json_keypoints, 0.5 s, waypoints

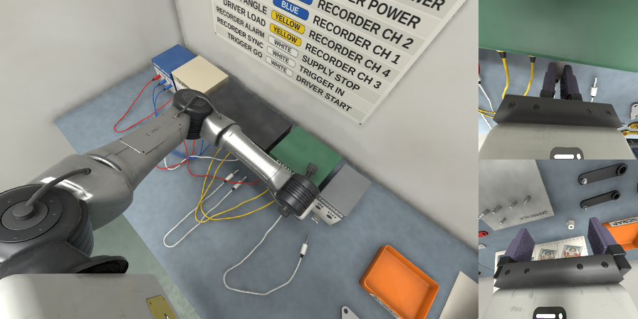R 356 -446 957, 0 0 -100, 0 100 0, 94. L 438 88 881, 21 2 -98, 9 -100 0, 12. Base. Head 50 62. Camera 202 49 1511, 30 36 -88, 77 -64 0
{"right": {"points": [355.8, -445.7, 1077.2, 355.8, -502.8, 957.3, 355.7, -388.8, 957.2]}, "left": {"points": [413.2, 85.9, 998.3, 439.4, 72.2, 880.9, 436.5, 104.5, 880.9]}, "base": [0.0, 0.0, 0.000], "head": [0.871, 1.081]}

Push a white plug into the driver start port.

{"right": {"points": [355.7, -445.7, 1077.2, 355.7, -502.8, 957.3, 355.6, -388.8, 957.2]}, "left": {"points": [420.3, 86.6, 997.6, 446.0, 79.1, 880.2, 444.2, 99.1, 880.2]}, "base": [0.0, -0.1, 0.000]}
